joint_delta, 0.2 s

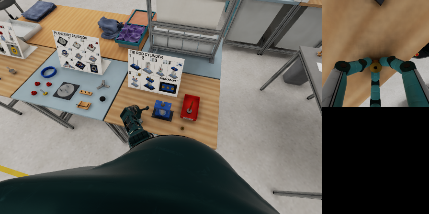R joints -41 25 41 -38 -39 -119, 455 271 816, 0 0 -100, -100 -7 0, 20, tips 0 -18 152, 17 10 152, -16 9 152. Torso joints 842. Base. Camera 95 14 1720, 48 11 -87, 21 -98 0

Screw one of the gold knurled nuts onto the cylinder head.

R500499502500499499484t500514493i484490491m517490490 B500500500
